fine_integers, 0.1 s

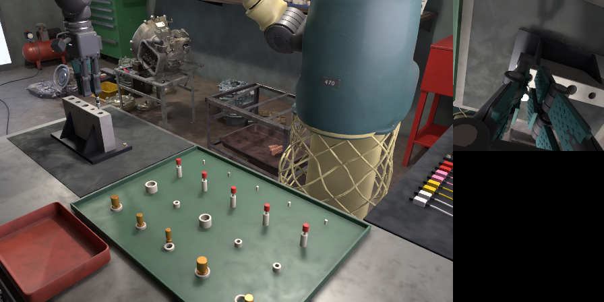R 734 -480 202, 0 1 -100, -16 -99 -1, 10. Camera 1323 344 522, -74 -48 -48, -55 84 0
73374,-48022,20241,-31222,2569,-4,986

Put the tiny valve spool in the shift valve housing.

72623,-51198,20040,-31281,2584,3,0
